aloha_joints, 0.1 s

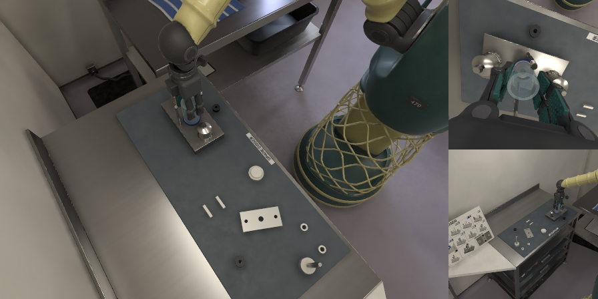R joints 155 27 -9 95 -24 -57 8, 713 -524 110, 0 0 -100, 25 97 0, 48. Torso joints 524. Camera 995 -165 755, -34 -26 -90, -64 76 2
[2.707, 0.466, -0.154, 1.659, -0.417, -0.990, 0.139, 0.42, 0.524]

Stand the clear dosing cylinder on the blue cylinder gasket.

[2.705, 0.467, -0.154, 1.658, -0.417, -0.989, 0.139, 0.56, 0.524]
